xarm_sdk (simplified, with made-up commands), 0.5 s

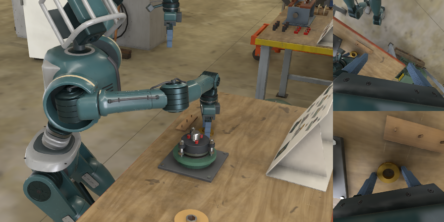R 480 82 14, 0 0 -100, -5 100 0, 70. L 325 328 295, 0 0 -100, 0 100 0, 110. Base. Camera 371 -1418 822, -3 90 -44, 100 4 2
right.set_servo_cartesian([479.7, 81.5, 13.9, -179.8, -0.1, -177.0])
right.set_gripper_position(537)
left.set_servo_cartesian([325.4, 328.2, 294.8, 180.0, 0.0, -179.9])
left.set_gripper_position(850)
base.move(0.0, 0.0, 0.0)

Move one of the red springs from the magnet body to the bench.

right.set_servo_cartesian([479.0, 73.4, 54.7, -179.8, -0.1, -179.3])
left.set_servo_cartesian([325.5, 328.1, 294.5, 180.0, 0.0, -179.9])
